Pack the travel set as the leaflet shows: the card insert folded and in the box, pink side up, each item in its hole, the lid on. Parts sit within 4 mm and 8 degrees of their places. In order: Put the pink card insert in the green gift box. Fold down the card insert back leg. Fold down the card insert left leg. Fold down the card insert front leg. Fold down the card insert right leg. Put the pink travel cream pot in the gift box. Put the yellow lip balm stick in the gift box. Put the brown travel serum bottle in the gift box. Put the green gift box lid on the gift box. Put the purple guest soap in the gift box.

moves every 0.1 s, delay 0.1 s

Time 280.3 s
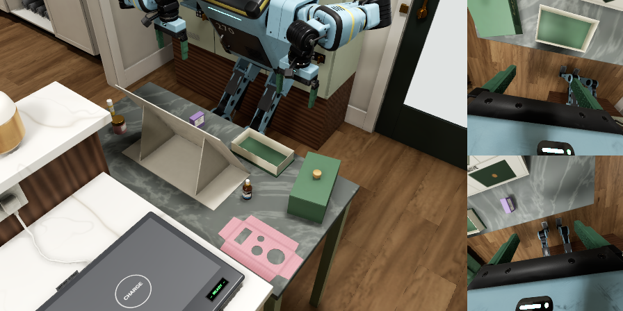C544 R448697585500600500424500565110e405669642 L551702523500600500423500564110e613651568

hold
B500501500
B501504500
B503507500
B504511500
B505515500
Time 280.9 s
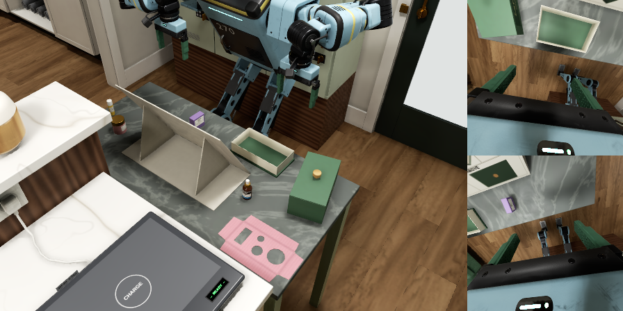C544 R449697583500600500424500565110e406669640 L552702521500600500423500564110e615651565

B506519500
B507522500
B507525500
B508527500
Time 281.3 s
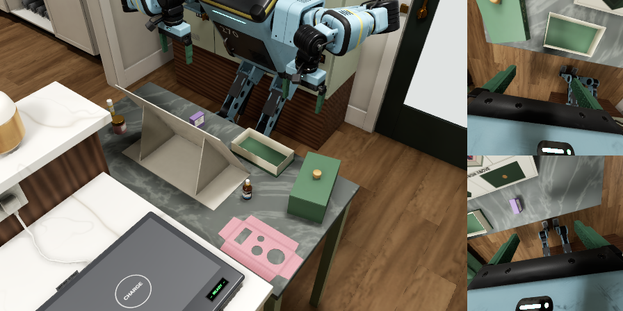C544 R453697576500600500424500565110e410669634 L556702514500600500423500564110e619651559

B510530500
B511532500
B511534500
B511536500
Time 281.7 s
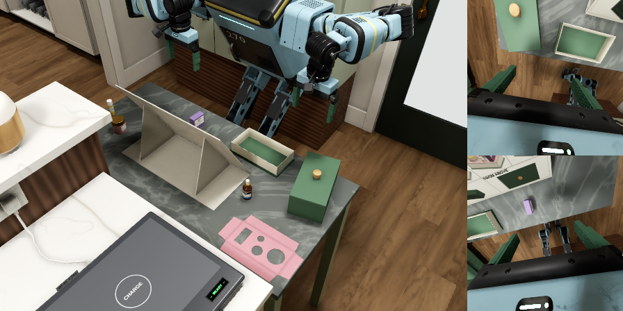C544 R462697563500600500424500565110e419669619 L564702501500600500423500564110e628651545

B511537500
B512538500
B512538500
B512538500
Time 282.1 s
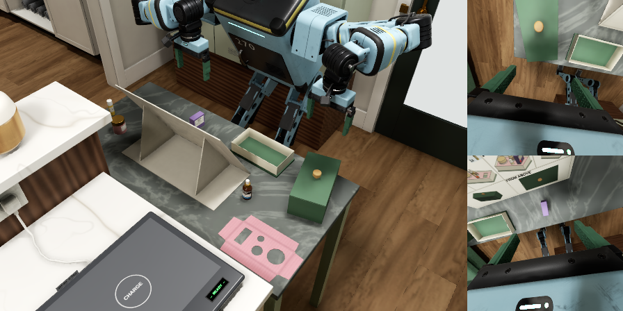C544 R470697551500600500424500565110e426669608 L572702489500600500423500564110e635651534

B512538500
B512538500
B512537500
B512535500
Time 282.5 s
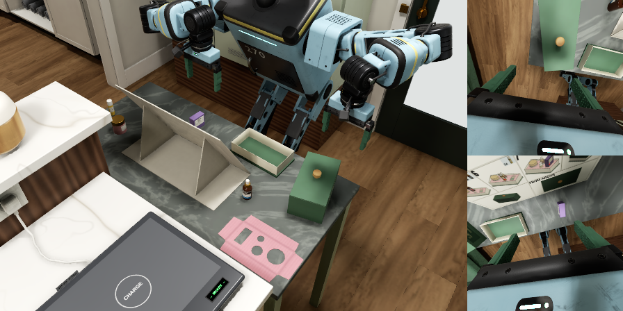C544 R479697536500600500424500565110e436669593 L582702474500600500423500564110e644651519

B511533500
B510531500
B509529500
B508527500
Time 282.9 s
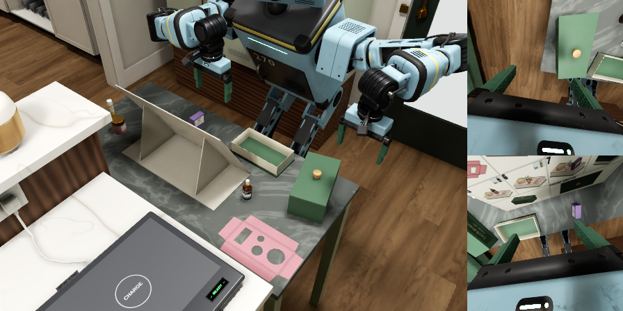C544 R487697522500600500424500565110e444669580 L590702460500600500423500564110e653651506

B507524500
B507520500
B506517500
B504514500
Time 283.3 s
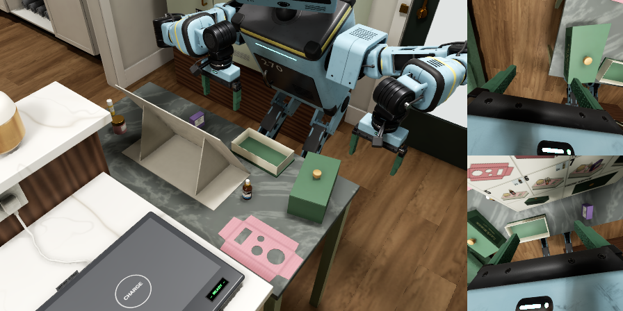C544 R494697512500600500424500565110e451669569 L597702450500600500423500564110e659651495

B503510499
B502506500
hold
hold
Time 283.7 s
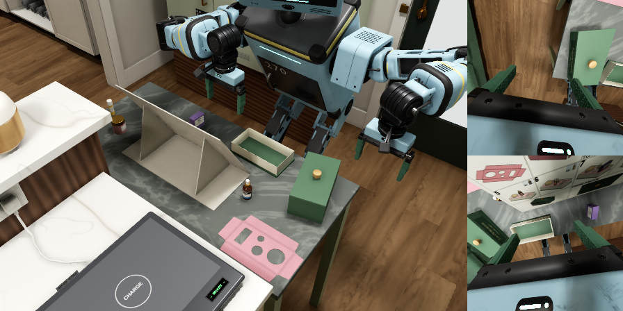C544 R496697509500600500424500565110e452669566 L599702447500600500423500564110e661651492

hold
hold
hold
hold
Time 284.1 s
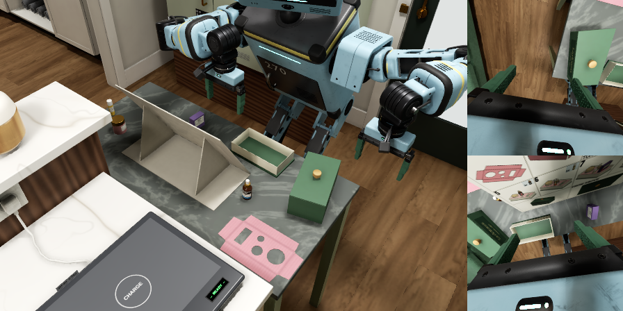C544 R496697509500600500424500565110e452669566 L598702447500600500423500564110e661651492

hold
L501500498500499501500
L503501495500499502500
L505502493499498503500
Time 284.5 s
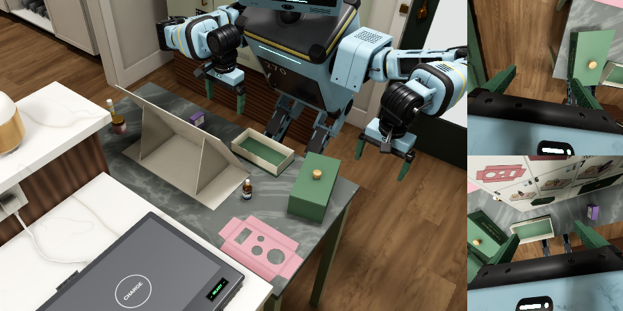C544 R496697509500600500424500565110e452669566 L599702446499600500423499564110e661651492

L506502491499497504500
L507503489500497505500e507517499
L507504487500497505500
L507507485499496506500e508523497
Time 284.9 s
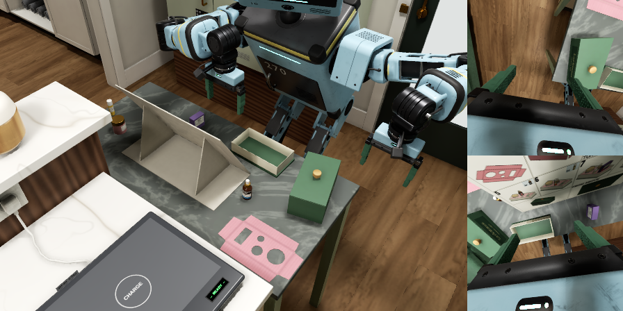C544 R496697509500600500424500565110e452669566 L602703442492600499421494561110e664657492

L506508484499496507500e507528496
L504511483500496507500e504530494
L502513482500496507500e502531493
L499513482500497508500e499531492
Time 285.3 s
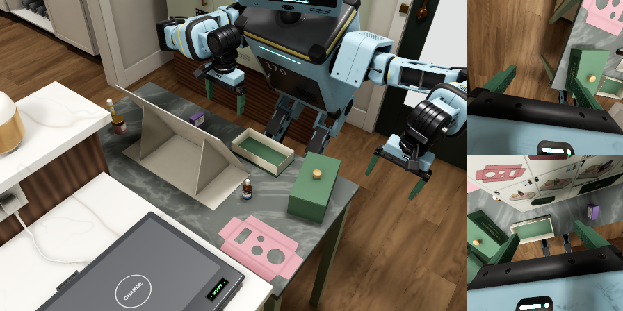C544 R496697509500600500424500565110e452669566 L604707435482598498418486556110e667668490

L494516482501498508500
L489516481501499507500e489533486
L483515481500500506500e485533483
L476516481500501506500e480529482
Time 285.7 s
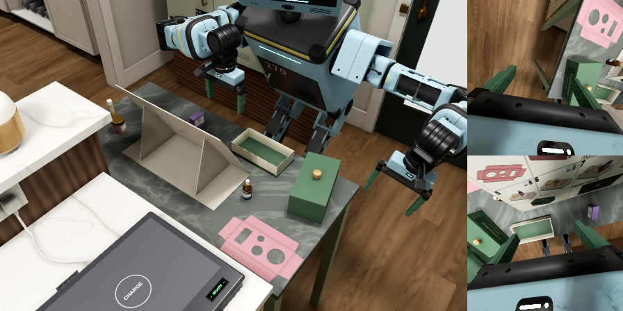C544 R496697509500600500424500565110e452669566 L601713427471596498419476553110e664682485

L470513482500503505500e475524481
L465510484500504504500
L460507485499504503500e467516480
L456506488500504502500e464510480
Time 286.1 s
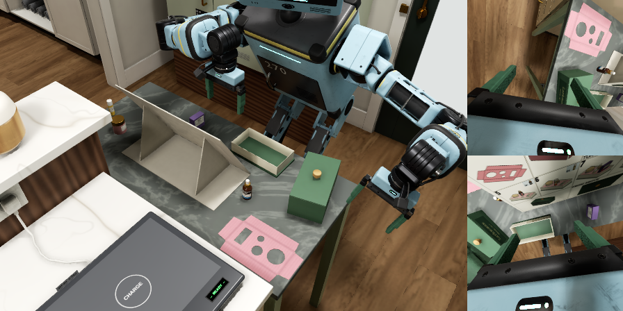C544 R496697509500600500424500565110e452669566 L587719419464593500423470557110e653694477

L452502491500505501500e461505480
L449501495500505499500e457502480
L448498499501504497500e455497482
L448497503502503495500e453492484
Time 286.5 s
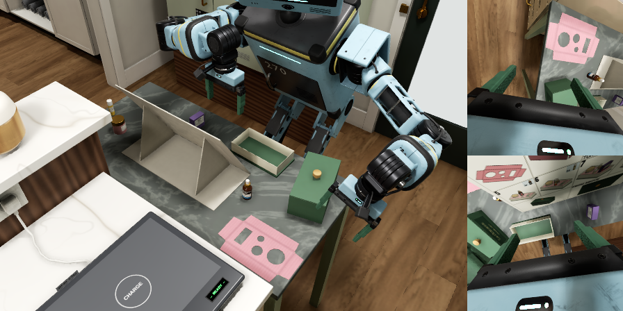C544 R496697509500600500424500565110e452669566 L566720415464593504428470562110e636697468

L449496507502503493500e453488488
L452495510501502491500e454484491
L457492511500501491500
L463492512500499490500e460482497
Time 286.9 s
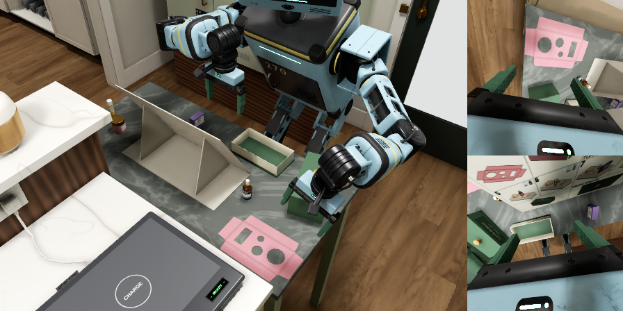C544 R496697509500600500424500565110e452669566 L544718418476597508427477564110e615692462

L468490511499499490500
L474489510498498491500e468480501
L477489509497498492500
L482489507497498493500e477482504
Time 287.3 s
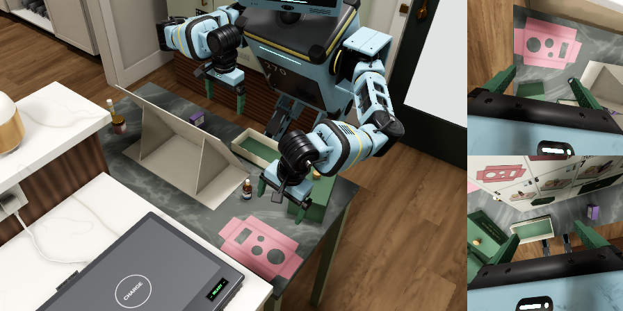C544 R496697509500600500424500565110e452669566 L531713423490599506423489562110e598684461

L486490506497498494500
L490491504497498495500
L493494503498499496500
L495495502498499498500e495492502
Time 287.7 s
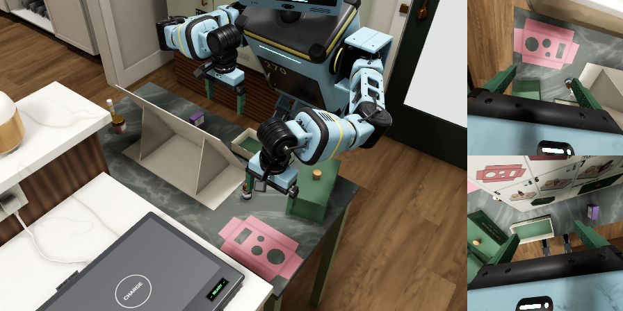C544 R496697509500600500424500565110e452669566 L525709425499600501421498561110e589678463

hold
L500500500500500500500
L500500500
hold
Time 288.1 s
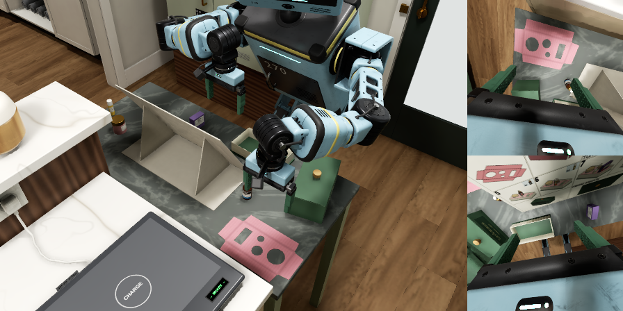C544 R496697509500600500424500565110e452669566 L524708426500600500420500560110e588676463

hold
hold
R500500501500502499500 L500502500
R500500502500504497500e496496505 L499505499500500500497
R500499504500505495500e494492508 L499508498
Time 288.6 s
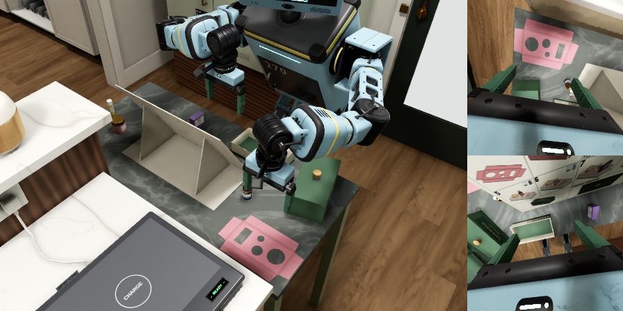C544 R496697509501600500424500565110e452669567 L524709426500600500420500560110e588676463

R500499505501507494500e492490512 L499511499
R499499506501509492500e491491513 L498514499500500500497
R499498506501511491500e489493515 L497515498500500500495
R499498507501512490500 L497516498
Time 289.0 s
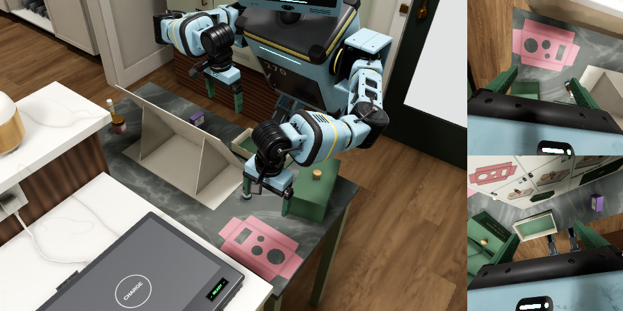C544 R496697511510600500432506573110e449665571 L523713425500600500420500560104e588679463

R500499507500511490500 L498516498500500500497
R500500507501511490500 L498519498
R500498507501511490500 L497517498500500500497
R499498507501512490500 L497516498
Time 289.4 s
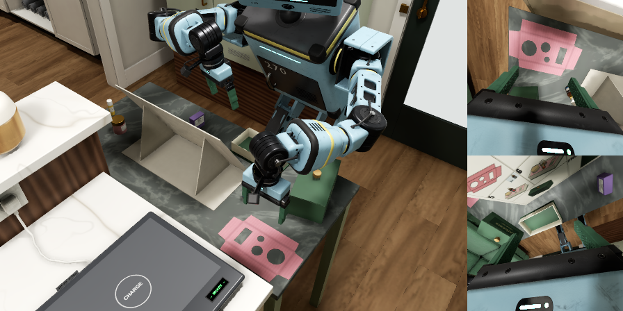C544 R496696514524597499447514584110e444667577 L522721424500600500420500560099e587682463

R499498507501512491500 L497516498500500500497
R499498507501511491500 L498516498
R499498507500511490500 L498517498
R499498506500511490500 L498517498
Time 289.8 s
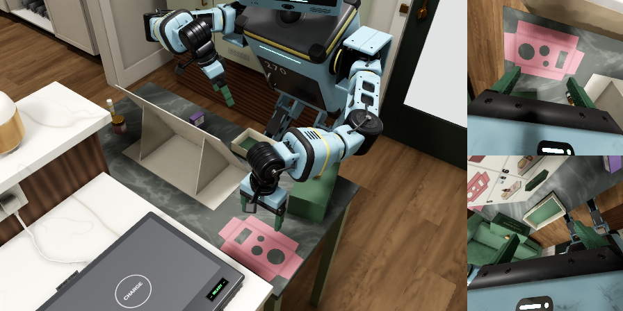C544 R495695517537593494465519592110e439671583 L521728423500600500420500560093e586685463

R499498506501511490500e490506517 L497516499500500500495
R499497506501511490500 L498517499e499505500
R499497506501511491500 L499516498
R499498506501512491500 L499514498
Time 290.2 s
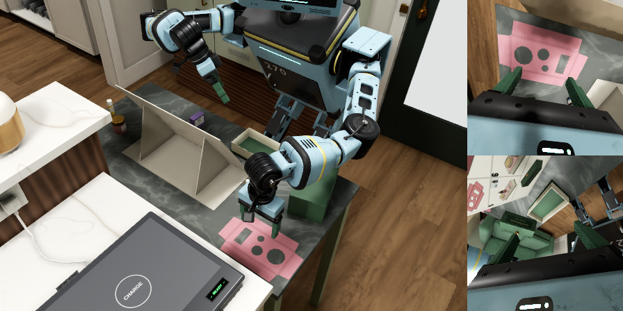C544 R495694520549586488485522596110e434674590 L520736423500600501420500560088e585688464

R499499506501512490500 L499517500
R498498506501511490500 L498517500
R498498506500511490500 L499517500500501500503
R499498506500511490500 L500516499
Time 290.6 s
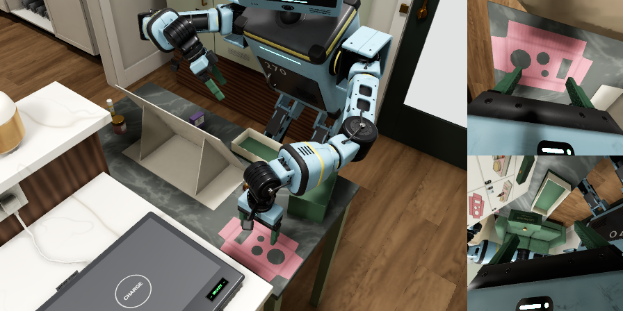C544 R494693522558579479505521598110e430678598 L520742422500600501420500560088e584691464

R499497506501511490500 L500516499499500500496
R498497506501512490500 L500514500
R498498506501512490500 L500511501
R498498506501511491500 L500509500
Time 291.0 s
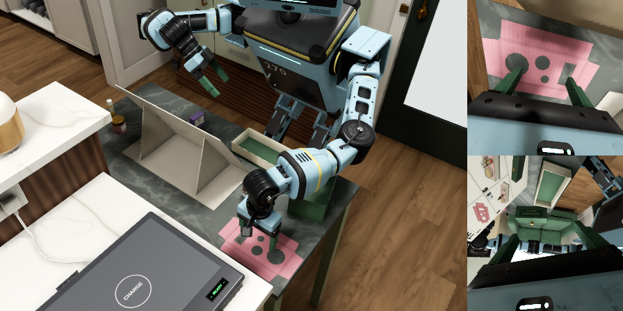C544 R494692525565570469526518595110e428682607 L520749422500600500421500561087e584695464

R497497505501511491500 L501507500
R497497505500511490500
R497498506500511490500
R497497506501511490500
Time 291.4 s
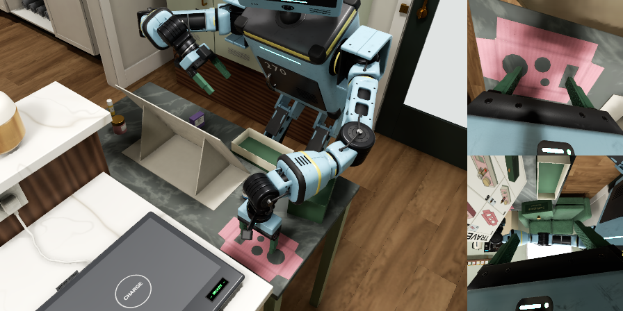C544 R493691527568560458544512589110e426685616 L520752422500600500421500561087e584696464

R497497505501511491500
R498498504501510492500
R498498504500508493500
R498499503500506495500e500498515
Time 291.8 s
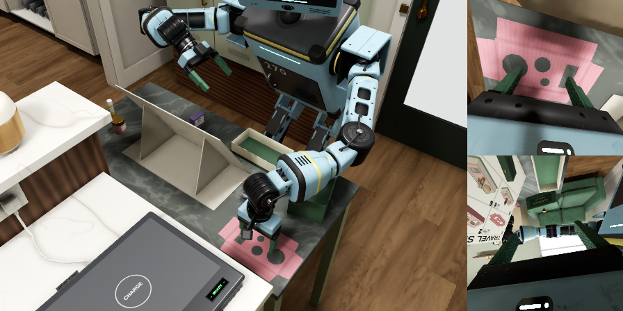C544 R491690530568552448559504581110e426687625 L520752422500600500421500561087e585696464

R499499502500504496500
R500499501500502498500
hold
hold
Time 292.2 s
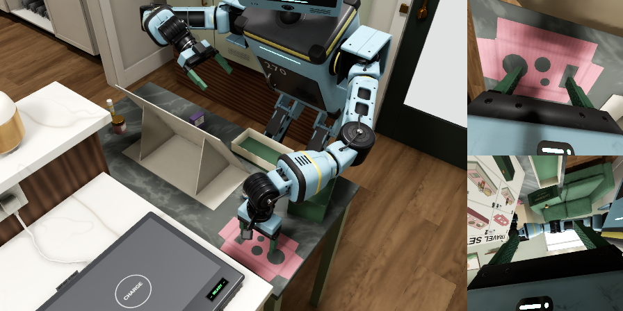C544 R491689531567548443564500576110e426686630 L520752422500600500421500561087e585696464

L499503500500500500497
L499506500500500500505
L500507500
L500506500
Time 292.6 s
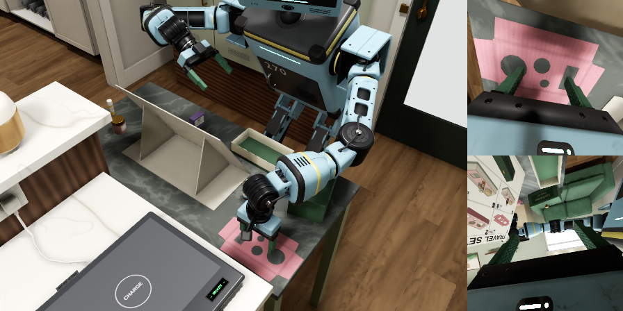C544 R491689531567548443564500576110e426686630 L519754422500600500421500561082e584697465

L500505500
L500504500
L500503500
L500502500
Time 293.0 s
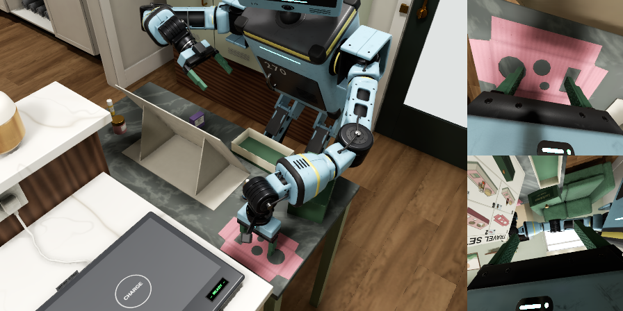C544 R491689531567548443564500577110e426686630 L519756422500600500421500561082e584698465

hold
L500501500
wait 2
L500501500500500500497
hold
L501501499500500500497
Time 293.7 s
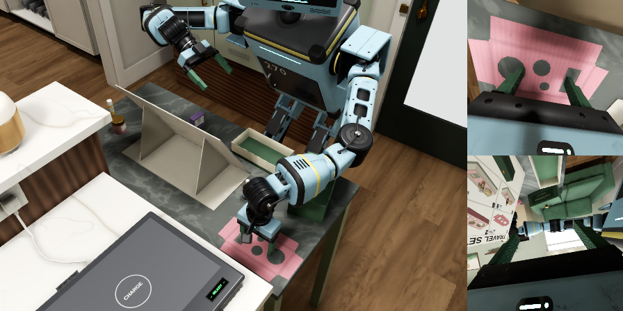C544 R491689531567548443564500577110e426686630 L519756422500600500421500561079e584698465

hold
L500501499500500500497
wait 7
L500500500
L501499500
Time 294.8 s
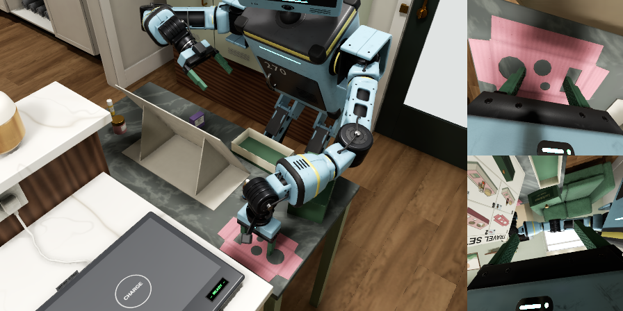C544 R491689531567548443564500577110e426686630 L519756422500600500421500561076e584698465

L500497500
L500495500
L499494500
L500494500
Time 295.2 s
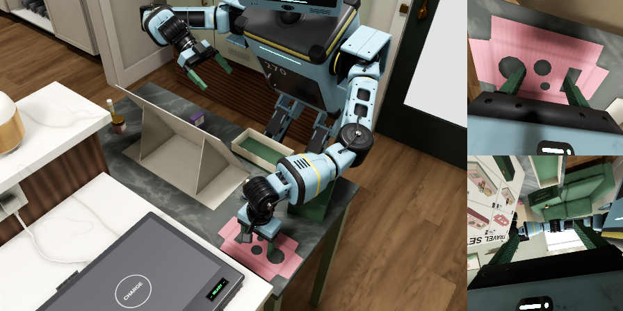C544 R491689531567548443564500577110e426686630 L520755422500600500421500561076e584698465

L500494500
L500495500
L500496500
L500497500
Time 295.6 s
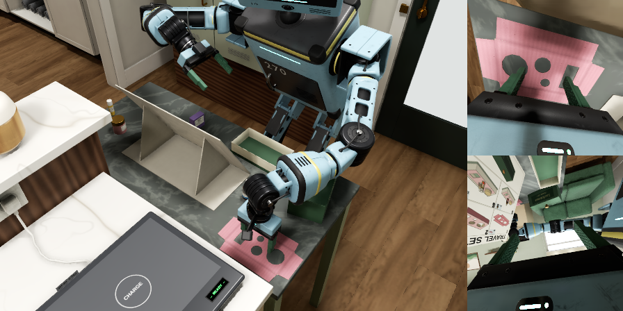C544 R491689531567548443564500577110e426686630 L520752422500600500421500561076e584696464

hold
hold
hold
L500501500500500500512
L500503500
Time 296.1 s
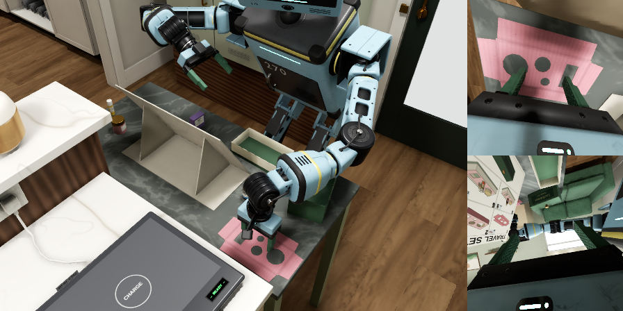C544 R491689531567548443564500577110e426686630 L520752422500600500421500561073e584696464

L500505500
L500506500
L500506500
L500506500
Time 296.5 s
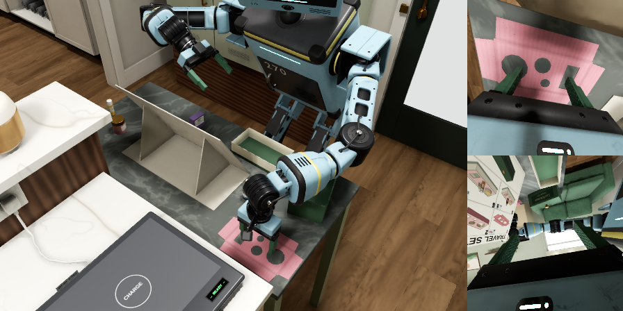C544 R491689531567548443564500577110e426686630 L520753422500600500421500561085e584697465

L500506500
L500505500500500500503
L500503500
L500501500500500500497
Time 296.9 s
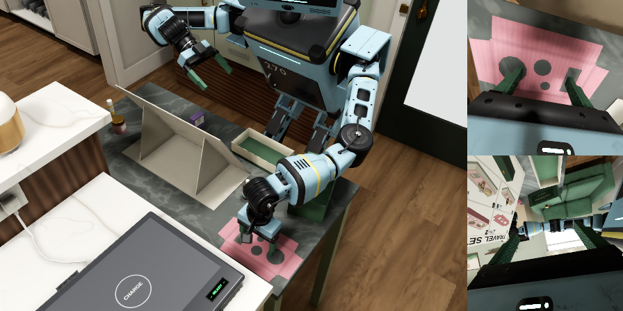C544 R491689531567548443564500577110e426686630 L520756422500600500421500561088e584698465

L501501500
L502501499
L503501497500500500497
L505501495
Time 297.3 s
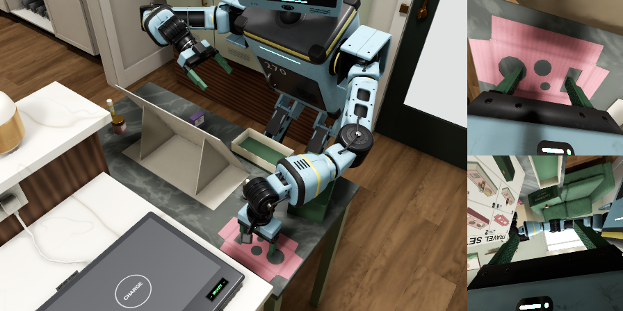C544 R491689531567548443564500577110e426686630 L520756422500600500421500561085e584698465

L507501494500500500497
L508501494
L510501493e505496498
L511501491
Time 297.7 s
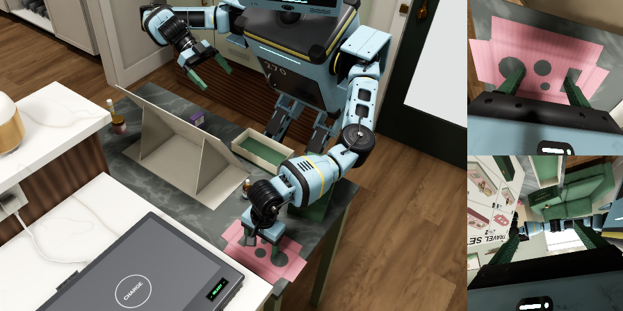C544 R491689531567548443564500577110e426686630 L522756420500600500421500561079e586698464

L512501490
L511501491
L512501490
L511501490
